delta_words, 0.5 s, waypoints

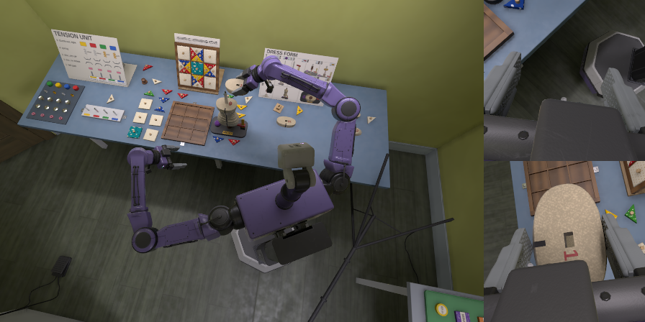R -26 918 729, -69 71 15, 21 0 98, 77. L -307 1083 439, 64 71 30, 42 0 -91, 89. Base. Camera 1331, -1 93 36, 100 1 0

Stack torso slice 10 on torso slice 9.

R left 61 down 14 away 6 ccw 2 tipleft 1 close 10 L right 0 B500500500
